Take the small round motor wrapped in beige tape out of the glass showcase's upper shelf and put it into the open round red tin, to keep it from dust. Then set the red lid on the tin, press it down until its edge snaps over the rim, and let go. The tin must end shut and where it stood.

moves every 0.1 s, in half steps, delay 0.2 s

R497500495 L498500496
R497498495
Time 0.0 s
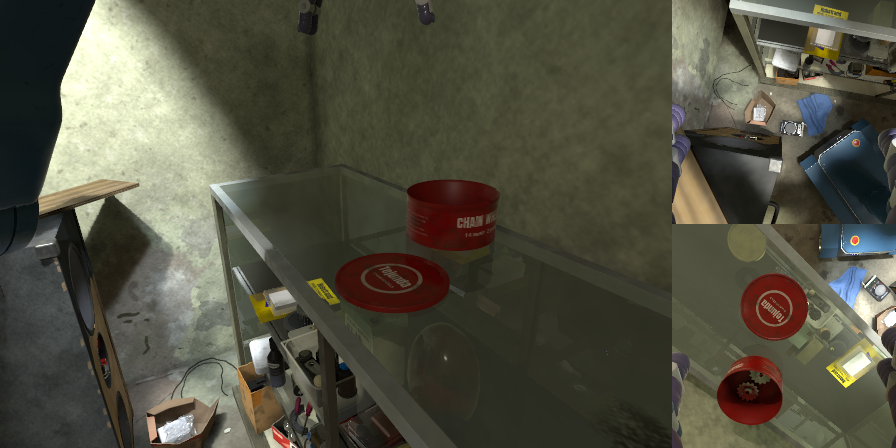C521 R506488391498600495405500531126t500425646i512574647m488574647e461455327 L352492477535591524556501417126t500575645i512426647m488426647e307445380

R492506506503500501500
R484516523506502504500
R473526543511502506500
R462538561516504510500
R448548579520506515500
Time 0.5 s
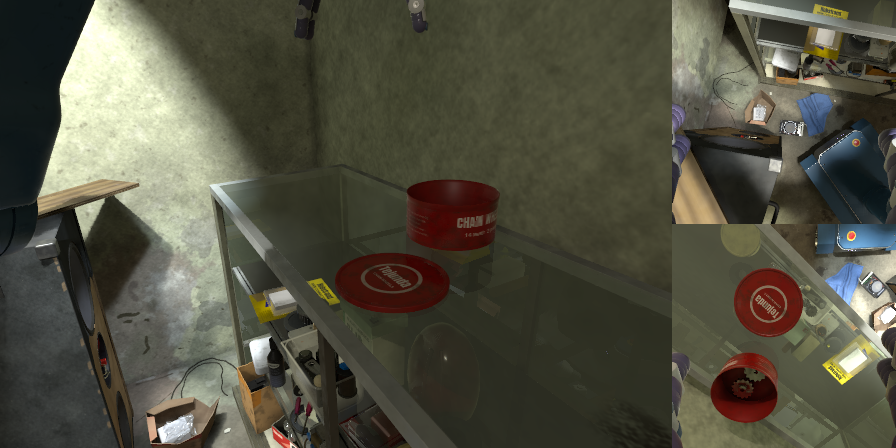C521 R504490395497600497405498531126t500425646i512574647m488574647e461455328 L352492477535591524556501417126t500575645i512426647m488426647e307445380

R433556590524512520500
R418564604528518527500
R404568608528524533500
R394572610527534540500
R387574609526546547500
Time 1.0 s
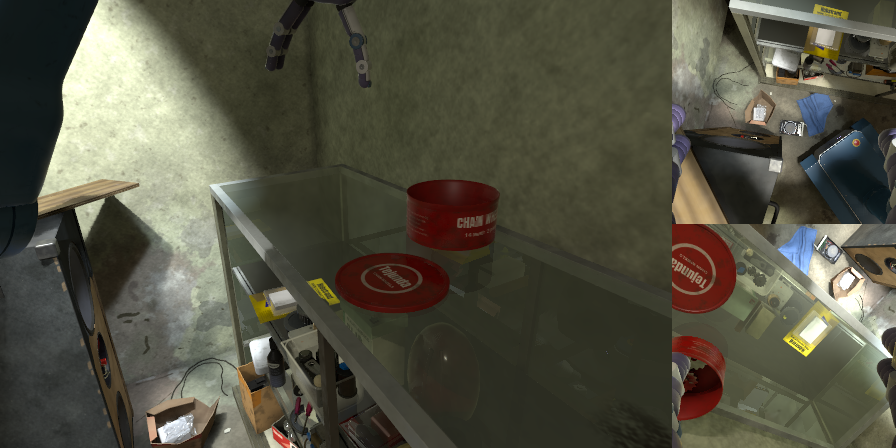C521 R488504419481597516410477538126t500425646i512574647m488574647e459455333 L352492477535591524556501417126t500575645i512426647m488426647e307445380

R389576604522558552500
R396580594513568558500
R409586584507582563500
R429590570499594564500
R453584550493604561500
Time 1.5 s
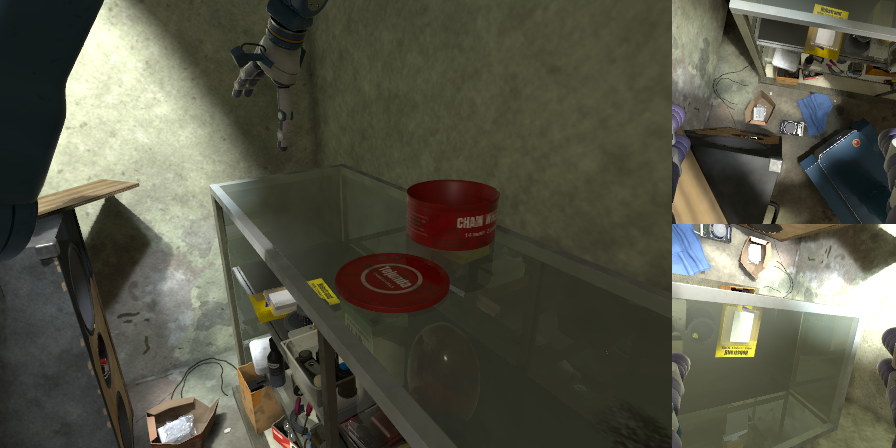C521 R460523447459579545454439565126t500425646i512574647m488574647e456455341 L352492477535591524556501417126t500575645i512426647m488426647e307445380

R478562530489604558500
R500540513488606556500
R516522501488604552500
R526514486489602547500
R530518469488598545500
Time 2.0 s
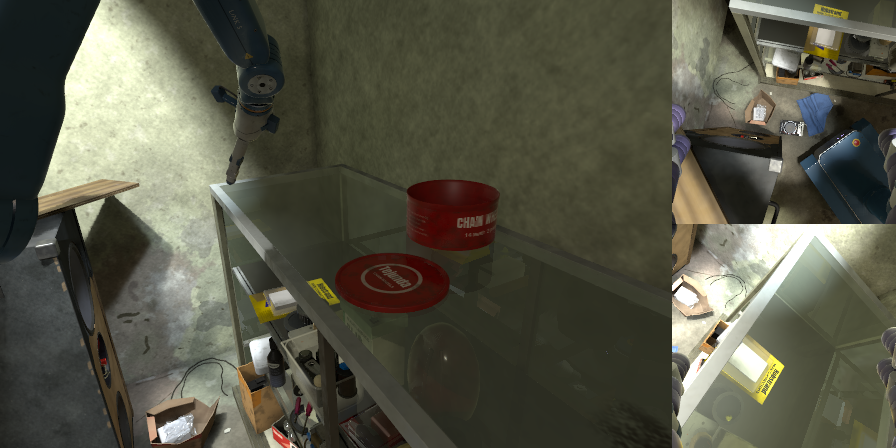C521 R452539458472567569542444571126t500425646i512574647m488574647e451454348 L352492477535591524556501417126t500575645i512426647m488426647e307445380

R530528451487598543500
R530538436484592538500
R528544421483590534500
R520546414483584530500
R513544408483578525500
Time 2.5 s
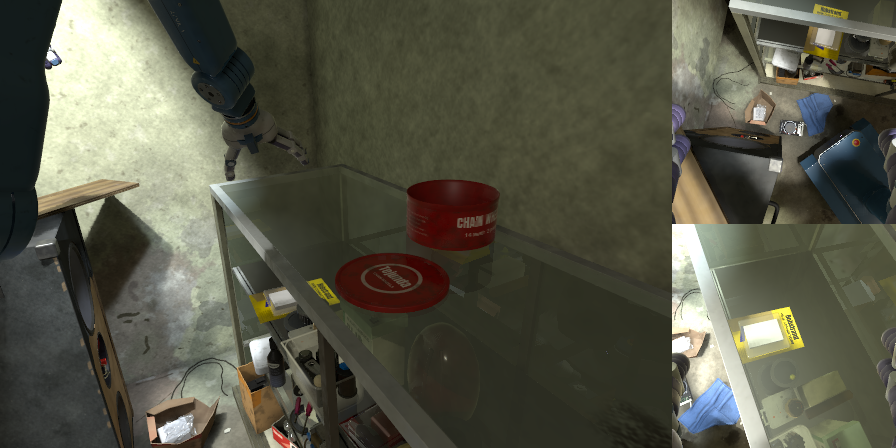C521 R462546449511573567598483503126t500425646i512574647m488574647e443449345 L352492477535591524556501417126t500575645i512426647m488426647e307445380

R508542406482572524500
R503538411483564521500
R499532417485556516500
R495526427486546513500
R494518443489534509500
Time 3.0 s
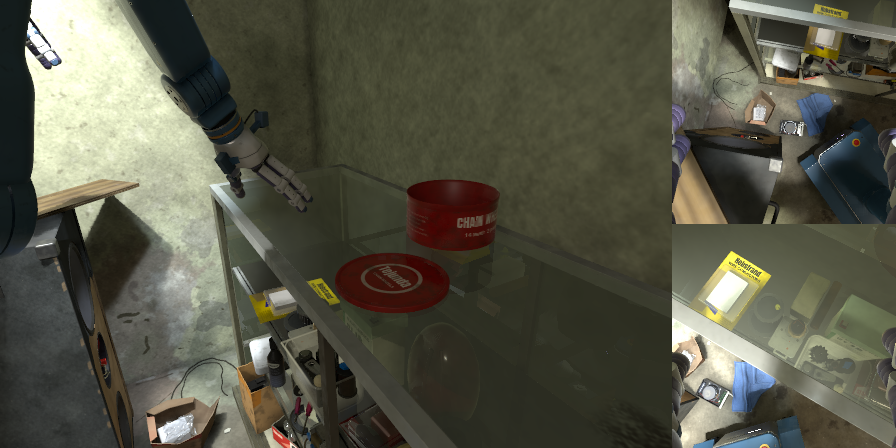C521 R464556427529586542583500444126t500425646i512574647m488574647e435447343 L352492477535591524556501417126t500575645i512426647m488426647e307445380

R495512456493526508500
R498508472495516504500
R501504484
hold
hold
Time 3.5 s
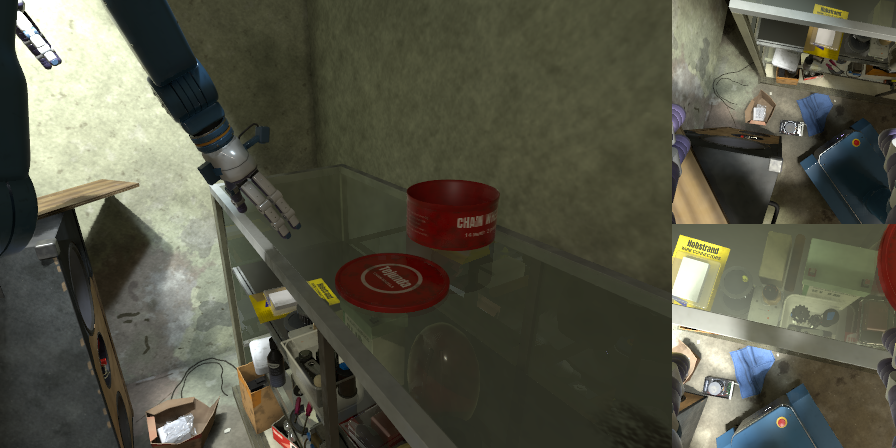C521 R463560416531590529567500426126t500425646i512574647m488574647e431446342 L352492477535591524556501417126t500575645i512426647m488426647e307445380

hold
hold
R502498495
R501498493
hold
hold
